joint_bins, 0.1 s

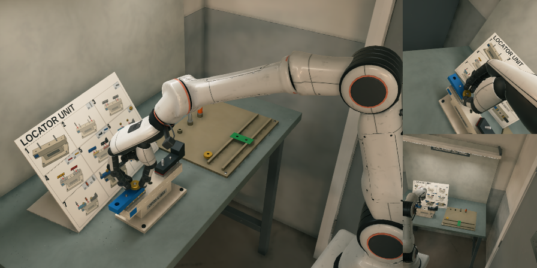R joints -15 12 102 12 38 -44, 643 224 128, -1 0 -100, 83 56 0, 18, tips 22 44 176, 34 83 177, 9 85 178, -14 58 85, -30 58 77. Torso joints 455. Camera -32 748 882, 52 -62 -58, -76 -65 0

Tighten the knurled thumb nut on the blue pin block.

125 127 130 111 124 158 3 128 131 126 128 127 127 127 126 127 128 128 127 128 129 127 128
